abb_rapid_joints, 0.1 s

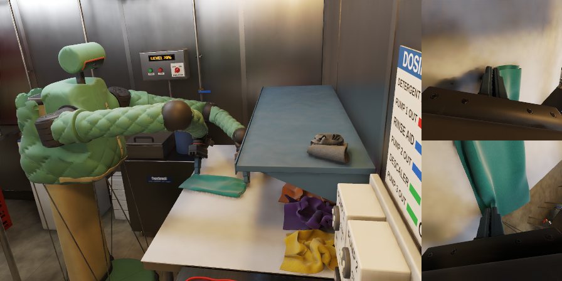R joints 98 3 -114 109 -85 99 -64, 555 102 930, 6 -57 -82, -23 -81 54, 2. L joints 69 41 -79 102 84 -54 41, 814 39 931, 18 -58 -79, -31 -80 52, 3. Torso joints 703. Base. Camera 1105 -1336 1646, -29 89 -34, 96 28 -8
T_ROB_R: MoveAbsJ [98.5,2.5,-113.9,108.8,-84.8,99.3,-64.0], vmax, fine, tool0;
T_ROB_R: g_MoveTo 1.9;
T_ROB_L: MoveAbsJ [69.4,40.7,-78.6,101.6,83.7,-54.3,41.3], vmax, fine, tool0;
T_ROB_L: g_MoveTo 2.7;
Set_torso [702.8];
Set_base [0.0,0.0,0.0];

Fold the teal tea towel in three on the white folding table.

T_ROB_R: MoveAbsJ [98.2,1.9,-114.3,108.1,-84.6,99.7,-64.1], vmax, fine, tool0;
T_ROB_R: g_MoveTo 0.2;
T_ROB_L: MoveAbsJ [69.0,40.8,-78.3,101.7,84.3,-53.8,40.8], vmax, fine, tool0;
T_ROB_L: g_MoveTo 5.5;
Set_base [-0.2,0.0,0.0];
